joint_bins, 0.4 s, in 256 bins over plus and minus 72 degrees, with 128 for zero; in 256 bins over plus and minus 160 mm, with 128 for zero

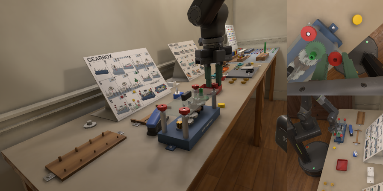R joints 44 29 110 0 41 -150, 279 -299 125, 0 0 -100, -96 -29 0, 26. Torso joints 471. Base. Camera 437 336 287, 14 -95 -28, -99 -11 -12

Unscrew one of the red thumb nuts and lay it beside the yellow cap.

128 126 127 128 132 137 36 128 128 128 128
